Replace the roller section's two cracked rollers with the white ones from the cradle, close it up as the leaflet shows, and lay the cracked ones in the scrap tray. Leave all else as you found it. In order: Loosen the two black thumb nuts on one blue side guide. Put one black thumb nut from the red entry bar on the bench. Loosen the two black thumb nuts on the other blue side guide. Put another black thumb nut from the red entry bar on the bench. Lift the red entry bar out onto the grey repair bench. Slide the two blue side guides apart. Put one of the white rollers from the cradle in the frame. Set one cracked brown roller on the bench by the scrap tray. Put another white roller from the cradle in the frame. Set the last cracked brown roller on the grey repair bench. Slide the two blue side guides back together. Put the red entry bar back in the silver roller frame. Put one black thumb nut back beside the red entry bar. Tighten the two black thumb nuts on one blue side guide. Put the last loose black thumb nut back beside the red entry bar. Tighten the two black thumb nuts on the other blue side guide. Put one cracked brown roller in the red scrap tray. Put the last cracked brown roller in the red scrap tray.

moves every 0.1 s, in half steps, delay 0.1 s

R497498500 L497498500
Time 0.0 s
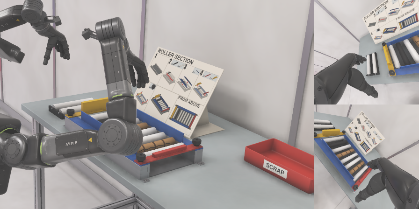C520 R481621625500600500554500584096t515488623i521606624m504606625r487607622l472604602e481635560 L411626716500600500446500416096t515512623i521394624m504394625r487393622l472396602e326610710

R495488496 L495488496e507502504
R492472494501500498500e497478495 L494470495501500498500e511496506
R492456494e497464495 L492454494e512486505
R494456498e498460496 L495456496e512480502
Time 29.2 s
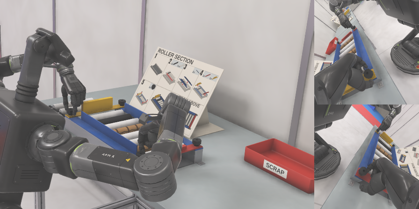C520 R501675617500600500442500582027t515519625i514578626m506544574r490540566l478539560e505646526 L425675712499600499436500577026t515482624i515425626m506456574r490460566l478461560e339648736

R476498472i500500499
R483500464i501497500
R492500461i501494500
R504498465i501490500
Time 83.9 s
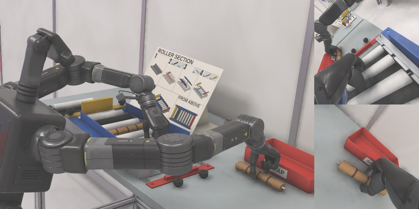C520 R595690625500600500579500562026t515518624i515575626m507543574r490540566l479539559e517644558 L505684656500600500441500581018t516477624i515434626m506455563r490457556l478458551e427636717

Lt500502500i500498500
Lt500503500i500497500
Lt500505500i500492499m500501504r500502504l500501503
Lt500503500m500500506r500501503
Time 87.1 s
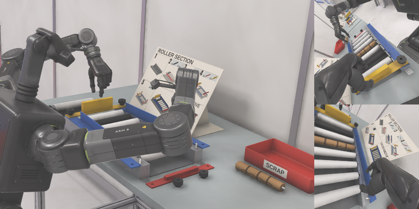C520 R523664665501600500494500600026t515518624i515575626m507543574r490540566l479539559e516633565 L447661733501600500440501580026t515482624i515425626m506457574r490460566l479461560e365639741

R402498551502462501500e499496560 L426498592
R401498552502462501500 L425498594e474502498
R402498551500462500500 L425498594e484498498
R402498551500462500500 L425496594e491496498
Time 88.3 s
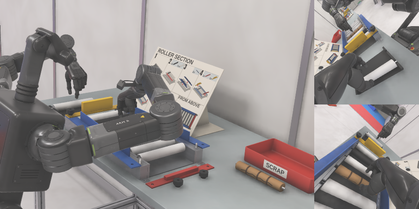C520 R480674690500600500440500580026t515518624i515575626m507543574r490540566l479539559e513637597 L419680770500600500440500580026t515482624i515425626m506457574r490460566l479461560e353647741

L498502496
hold
hold
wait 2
R501498496 L501496496
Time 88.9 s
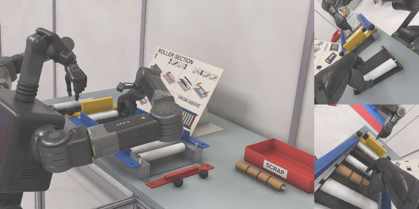C520 R480675690500600500440500580026t515518624i515575626m507543574r490540566l479539559e513638597 L419680770500600500440500580026t515482624i515425626m506457574r490460566l479461560e352647741

R504498495 L502496494
hold
hold
hold
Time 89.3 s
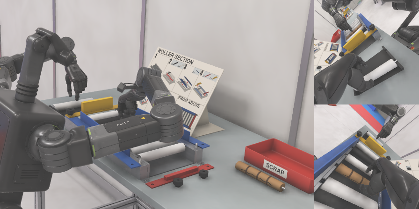C520 R480675690500600500440500580026t515518624i515575626m507543574r490540566l479539559e513638597 L420680769500600500440500580026t515482624i515425626m506457574r490460566l479461560e352647741

R498518496 L498516499
R498538496t500503500i500498500 L500536500t500498501i500503500
R498546496t500504500i501495500r500500499e505522496 L500546500499500502500t500497500i501505499
R500536497t500502500i500498500r500500499e503516500 L501536498t500492499i501510498m500500498r500500498l500500498
R500520497t500504499i500495499e502508501 L500520497t500499500i500502500m499500500r499500500l500499500
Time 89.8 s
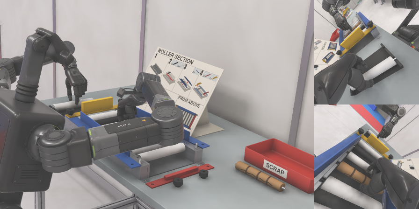C520 R480681689500600500440500580023t515520624i515573626m507543574r490540566l479539559e514641596 L420686770500600500440500580024t515481625i515427626m506457574r490460566l479461560e352649741

R500508497t500499500i500501500r500500501e500504503 Li499498500m500500501l500500501
Rt500499500 Li499495501r500500501l500500501
Rt500500501i500499500 Lt500498500i500502500
Rt500504500i500495500 Lt500495500i500504500
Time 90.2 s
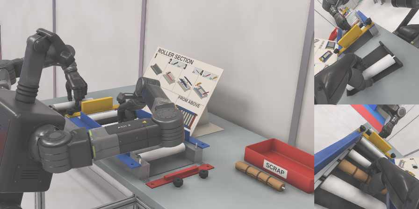C520 R480684689500600500440500580021t515521624i515572625m507543574r490540566l479539559e514641596 L420689770500600500440500580022t515479624i515428625m506457574r490460566l479461560e352650741

Lt500494500i500505500
Rt500505500i500496500 Lt500495500i500505500
Rt500499500i500495500 Lt500501500i500502500
Rt500503499i500497499r500500499 Lt500495499i501505499m500500499
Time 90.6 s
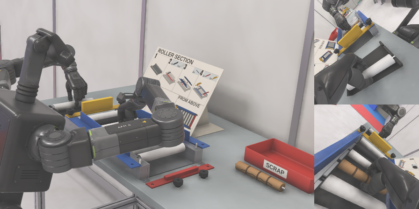C520 R480684689500600500440500580017t515524624i515568626m507543574r490540567l479539559e514641596 L420689770500600500440500580016t515475625i515432626m506457575r490460566l479461560e352650741

Rt500508498i501491498m500500498r500500497l500500498 Lt500489497i501510497m500500497r500500497l500500497
Rt501515497i502488496m500500497 Lt501484496i502513496l501500497
R500494497i502487497r500500497l501500497 L500494497m500500497r500500497
R500478497t501515497m500500497r500500497 L500478497i502513496m500500497r500500497l501499498
R500460497i502487496m500500497r500500497l501501497 L500460497m500500497r500500497l501499498
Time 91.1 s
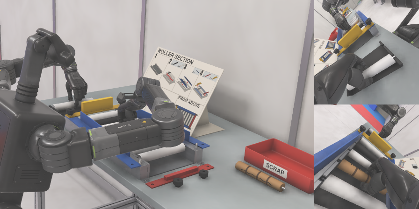C520 R480684689500600500440500580015t515525624i516566625m507543572r490540564l479539557e514641596 L420689770500600500440500580014t515474624i516433625m507457572r490460563l479461557e352650741

R498450496i502486496m500500497r500500497 L501450496m500500497l500500498
R498456496t501513497m500500497r500500497l500500498 L500454497i501513497m500500497r500500497l500500498
R500472497m500500497r500500497l500500498 L500470497
Lm500500497r500499497l500499498e504490498
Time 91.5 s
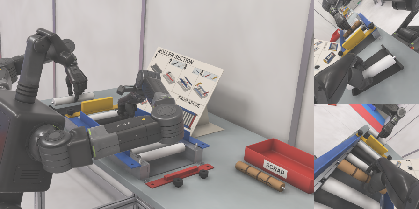C520 R480676689500600500440500580014t515525624i516566625m507543568r490540560l479540554e514638596 L420682769500600500440500580014t515474624i516433625m507457568r490460560l479460554e353648741

R500496497m500500497r500501498l500501498
Lm500500497l500499498
Lm500499498r499499499
Rm500501498r499501499l500501499
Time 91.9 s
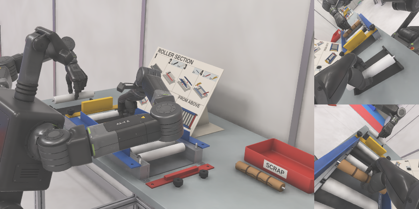C520 R480675689500600500440500580015t515525624i516566625m507544565r490541558l479540552e513637596 L420680769500600500440500580014t515474624i515433625m507457565r490459558l479459552e353647741

R500492497 L500492497
R500472497 L498478496m500499499r500499499l500499499
R502450494r500501499 L498462496
R518436483502506501500 L500440497
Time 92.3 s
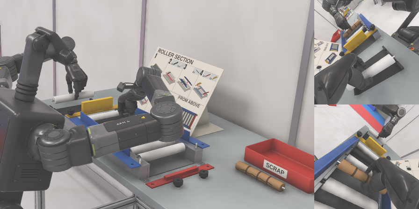C520 R480674689500600500440500580015t515525624i516566625m507545563r490541557l478541551e513637597 L420679770500600500440500580015t515474624i515433625m507455563r490458557l478459551e353647741

R538438471502516501500 L501428496
R567458453500528500500e511478440 L503420492
R582480440500536500500e514486423 L508424486e523470500
R590496433500540500500e515496413 L524442466e514474498
